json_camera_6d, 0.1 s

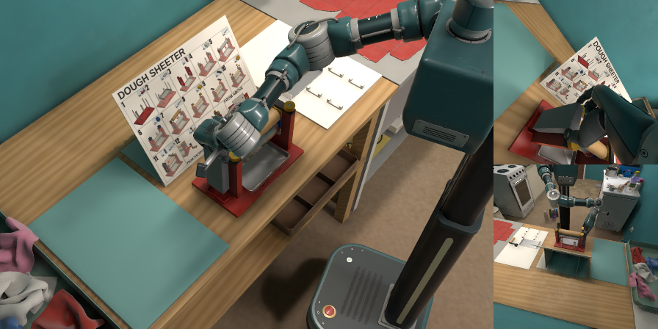R -77 -29 1303, 15 40 90, -75 -55 37, 34, tips 14 15 124, 15 82 125, 7 45 63, -10 43 56, -22 42 51. Base. Camera 1220, 0 -60 -80
{"arm": {"position": [-0.077, -0.029, 1.303], "rotation": [-0.646, 0.731, -0.218, -0.748, -0.551, 0.370], "gripper": 0.034, "thumb": [0.014, 0.015, 0.124], "index": [0.015, 0.082, 0.125], "middle": [0.007, 0.045, 0.063], "ring": [-0.010, 0.043, 0.056], "little": [-0.022, 0.042, 0.051]}, "base": [0.000, 0.000, 0.000]}

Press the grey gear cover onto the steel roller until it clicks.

{"arm": {"position": [-0.077, -0.026, 1.308], "rotation": [-0.646, 0.730, -0.222, -0.748, -0.550, 0.371], "gripper": 0.018, "thumb": [0.019, 0.055, 0.112], "index": [0.020, 0.041, 0.113], "middle": [0.007, 0.045, 0.063], "ring": [-0.010, 0.043, 0.056], "little": [-0.021, 0.042, 0.051]}, "base": [0.000, 0.000, 0.000]}
